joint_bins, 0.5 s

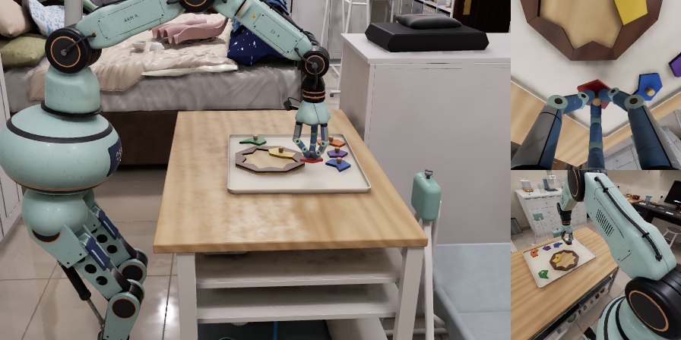R joints 10 52 66 2 54 -24, 610 -107 73, 0 1 -100, 97 22 0, 9, tips 0 -11 146, 11 6 146, -12 7 146. Torso joints 275. Base. Camera 368 -1632 661, 5 92 -39, 100 -5 1

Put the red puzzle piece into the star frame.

125 121 140 127 122 64 0 128 128 128 128 128 128 129 128 127 128 128 128 128
